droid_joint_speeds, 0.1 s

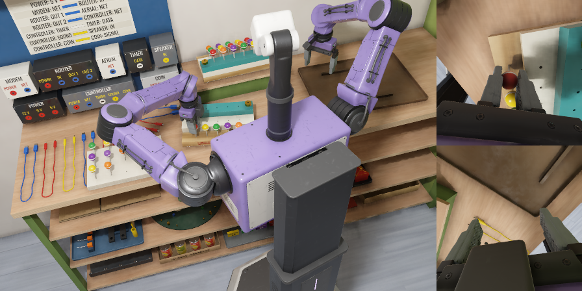R joints 170 34 -13 106 -15 -70 81, 441 -440 171, 0 0 -100, -90 -44 0, 94. L joints 111 30 64 101 81 84 83, 487 87 79, 0 -1 -100, 68 -73 1, 24. Torso joints 706. Base. Camera -591 426 1159, 64 -25 -73, -46 -89 -9

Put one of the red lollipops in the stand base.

[0.00, 0.00, 0.00, 0.00, 0.00, 0.00, 0.00, 0.00, -0.01, 0.00, -0.01, 0.00, -0.01, -0.01, 0.00, 0.80, 0.000, 0.000, 0.000, 0.00]
